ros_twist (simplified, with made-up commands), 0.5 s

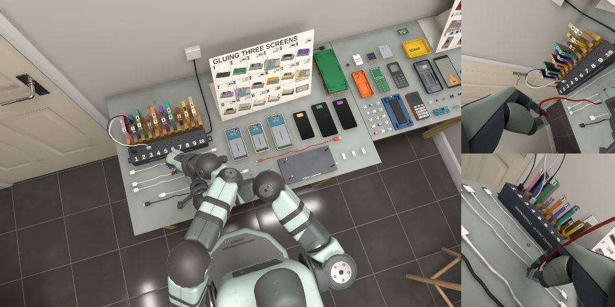R 499 130 37, 10 8 -99, 99 3 11, 0, tips 13 33 105, 14 48 105, 5 37 64, -8 34 55. L 482 156 312, -19 36 -91, -88 -47 0, 0, tips 13 -32 104, 14 -47 105, 6 -38 52, -8 -36 47. Base. Camera 243 69 1253, 25 -9 -96, -28 -96 2

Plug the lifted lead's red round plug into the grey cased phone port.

right_twist: {linear: {x: 0.004, y: 0.000, z: 0.017}, angular: {x: 0.00, y: 0.00, z: 0.00}}
right_gripper: {position: 0.014}
right_thumb: {thumb_x: -0.002, thumb_y: -0.029, thumb_z: 0.000}
right_index: {index_x: 0.000, index_y: 0.016, index_z: 0.001}
right_middle: {middle_x: 0.000, middle_y: 0.000, middle_z: -0.002}
right_ring: {ring_x: 0.000, ring_y: 0.000, ring_z: 0.000}
left_twist: {linear: {x: 0.000, y: 0.000, z: 0.000}, angular: {x: 0.00, y: 0.00, z: 0.00}}
left_gripper: {position: 0.000}
left_thumb: {thumb_x: 0.000, thumb_y: 0.000, thumb_z: 0.000}
left_index: {index_x: 0.000, index_y: 0.000, index_z: 0.000}
left_middle: {middle_x: 0.000, middle_y: 0.000, middle_z: 0.000}
left_ring: {ring_x: 0.000, ring_y: 0.000, ring_z: 0.000}
cmd_vel: {linear: {x: 0.000, y: 0.000}, angular: {z: 0.000}}
